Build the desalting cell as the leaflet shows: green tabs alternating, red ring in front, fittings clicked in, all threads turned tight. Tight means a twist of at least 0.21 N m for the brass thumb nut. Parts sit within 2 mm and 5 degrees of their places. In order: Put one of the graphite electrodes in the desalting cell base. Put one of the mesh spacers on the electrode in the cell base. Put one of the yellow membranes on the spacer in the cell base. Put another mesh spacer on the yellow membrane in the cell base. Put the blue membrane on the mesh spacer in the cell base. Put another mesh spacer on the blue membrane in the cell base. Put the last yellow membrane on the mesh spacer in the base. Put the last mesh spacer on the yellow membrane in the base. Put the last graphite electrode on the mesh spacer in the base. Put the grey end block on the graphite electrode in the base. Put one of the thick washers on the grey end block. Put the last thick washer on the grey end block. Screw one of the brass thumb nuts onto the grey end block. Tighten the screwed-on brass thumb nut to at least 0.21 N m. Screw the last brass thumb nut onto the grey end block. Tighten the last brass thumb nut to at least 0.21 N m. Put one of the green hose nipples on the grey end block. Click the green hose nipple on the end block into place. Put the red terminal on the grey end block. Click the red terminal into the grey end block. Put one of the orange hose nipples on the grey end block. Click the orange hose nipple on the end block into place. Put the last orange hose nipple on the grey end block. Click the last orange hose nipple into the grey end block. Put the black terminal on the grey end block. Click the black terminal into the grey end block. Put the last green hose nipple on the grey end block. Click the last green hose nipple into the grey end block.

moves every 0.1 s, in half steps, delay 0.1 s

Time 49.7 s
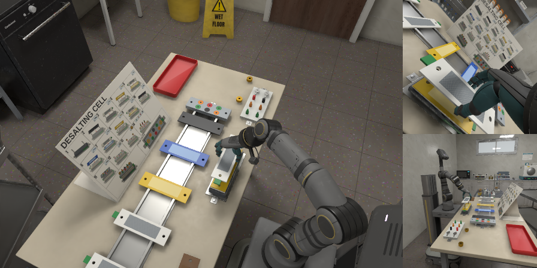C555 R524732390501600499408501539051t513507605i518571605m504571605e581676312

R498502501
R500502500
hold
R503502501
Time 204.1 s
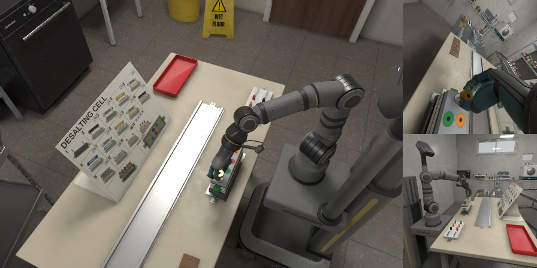C555 R517729371499600501425500433019t512522604i520553605m505555605e609674412

R502506499t501517495i499493498m499490496
R498506501
hold
R498502501
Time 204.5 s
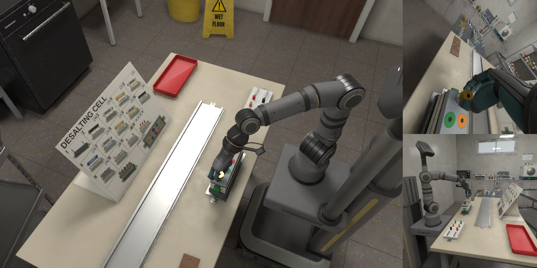C555 R517731371498600502425499433019t512522604i520552605m505554605e610674412

R500500500
hold
R501500502
hold
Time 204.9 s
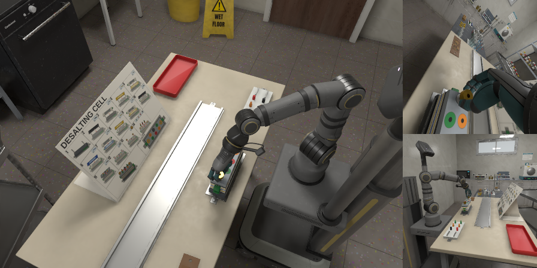C555 R517731371498600502425499433018t512522604i520552605m505554605e610674412

R500500504
R499502503
hold
hold
